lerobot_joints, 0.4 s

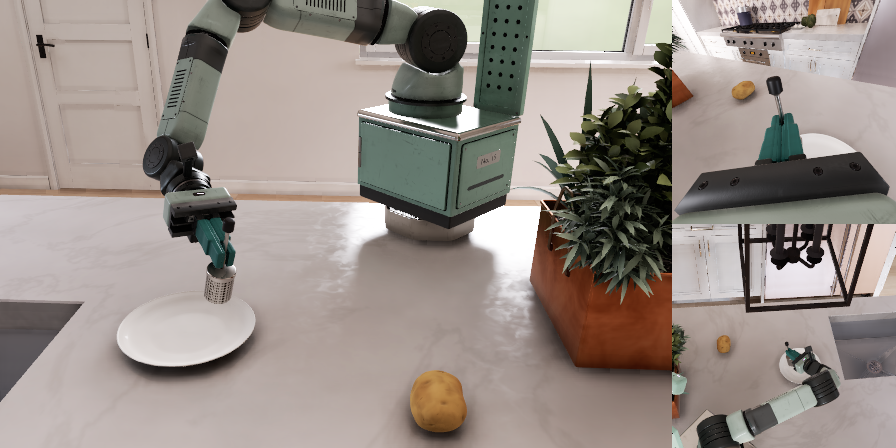R joints 32 72 31 88 56 51 31, 557 78 137, 19 92 -34, 98 -17 8, 4. Camera 935 723 504, -62 -68 -40, -74 67 1
{"j1.pos": 31.5, "j2.pos": 72.4, "j3.pos": 31.1, "j4.pos": 87.6, "j5.pos": 56.0, "j6.pos": 50.9, "j7.pos": 30.8, "grip.pos": 5}

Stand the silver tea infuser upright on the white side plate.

{"j1.pos": 36.3, "j2.pos": 79.3, "j3.pos": 34.4, "j4.pos": 84.9, "j5.pos": 62.5, "j6.pos": 50.8, "j7.pos": 27.3, "grip.pos": 0}
